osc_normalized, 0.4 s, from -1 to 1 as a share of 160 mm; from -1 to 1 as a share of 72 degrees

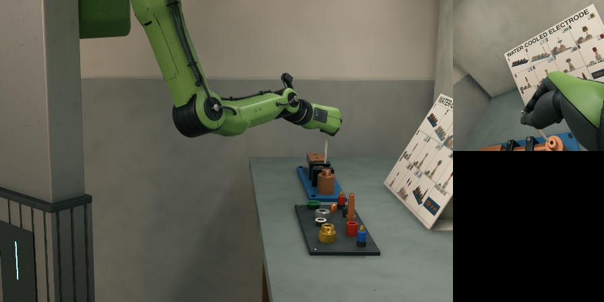R 604 -292 197, 75 45 -47, 50 -87 -3, 0, tips 15 39 125, 16 55 126, 7 45 63, -10 43 56. Base. Camera -1057 -1385 560, 74 64 -22, 66 -75 1

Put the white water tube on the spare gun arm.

[-0.008, -0.009, -0.021, 0.006, -0.020, 0.009, 1.00, 0.000, 0.000, 0.000, 0.000, 0.000, 0.000, 0.000, 0.000, 0.000, 0.000, 0.000, 0.000, 0.000, 0.000, 0.000]
